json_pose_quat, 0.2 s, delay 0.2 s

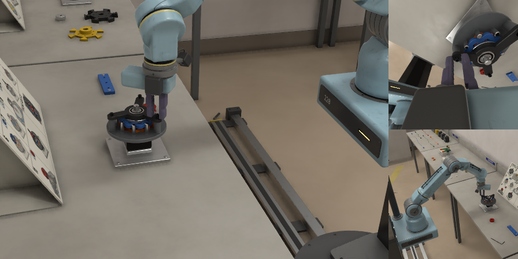R 638 74 117, 0 0 -100, 82 -58 0, 15. Base. Camera 921 1213 743, -26 -83 -49, -96 29 2
{"arm": {"position": [0.638, 0.074, 0.117], "rotation": [0.001, 0.889, 0.459, 0.001], "gripper": 0.015}, "base": [0.000, 0.000, 0.000]}

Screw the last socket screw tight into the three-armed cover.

{"arm": {"position": [0.637, 0.071, 0.117], "rotation": [-0.002, 0.716, 0.698, 0.004]}}
